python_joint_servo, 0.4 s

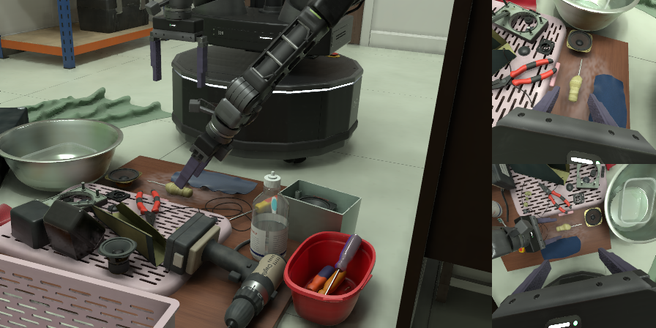R joints -32 41 -16 111 -14 37 32, 458 -52 286, 0 0 -100, 0 -100 0, 110. L joints 25 82 25 79 -31 28 -82, 532 15 71, 0 -53 -85, -100 0 0, 66. Torso joints 12. Camera 1575 595 615, -85 -35 -39, -40 92 3
right.servo_j([-0.566, 0.714, -0.279, 1.938, -0.248, 0.644, 0.551])
right.gripper.move(0.110)
left.servo_j([0.431, 1.434, 0.441, 1.375, -0.537, 0.481, -1.427])
left.gripper.move(0.066)
torso.move(0.012)

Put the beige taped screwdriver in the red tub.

left.servo_j([0.415, 1.473, 0.436, 1.337, -0.540, 0.474, -1.427])
